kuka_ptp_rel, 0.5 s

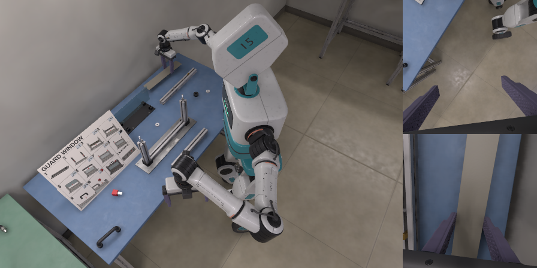R joints 81 72 -113 43 -68 67 -76, 381 -700 803, -1 0 -100, 68 -74 0, 55. L joints 125 74 -98 113 -70 109 -48, 361 358 1103, 0 0 -100, -100 0 0, 128. Torso joints 371. Base. Camera 360 768 2116, -7 -57 -82, -99 15 -1

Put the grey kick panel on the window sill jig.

R: PTP_REL {A1 24.13, A2 5.87, A3 0.83, A4 7.70, A5 -15.17, A6 19.43, A7 4.86}
R: GRIP(45.1)
L: PTP_REL {A1 -0.21, A2 -0.06, A3 0.14, A4 -0.03, A5 -0.06, A6 -0.02, A7 0.02}
